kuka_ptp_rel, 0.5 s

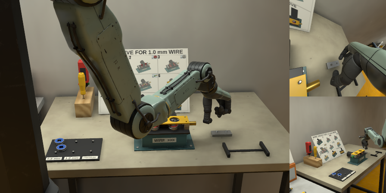R joints -9 17 85 -8 -66 2, 687 86 76, 0 -12 -99, 99 11 -2, 30, tips 22 22 130, 22 90 132, 8 52 90, -13 48 80. Torso joints 789. Base. Camera -250 -601 699, 59 70 -42, 76 -65 -1

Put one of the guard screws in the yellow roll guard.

PTP_REL {A1 -0.47, A2 2.92, A3 -6.83, A4 -6.33, A5 2.35, A6 9.35}
GRIP(26.7)
SET_thumb({thumb_x 0.0, thumb_y 1.9, thumb_z 1.3})
SET_index({index_x -0.9, index_y -0.8, index_z 1.0})
SET_middle({middle_x 0.0, middle_y 0.0, middle_z -1.0})
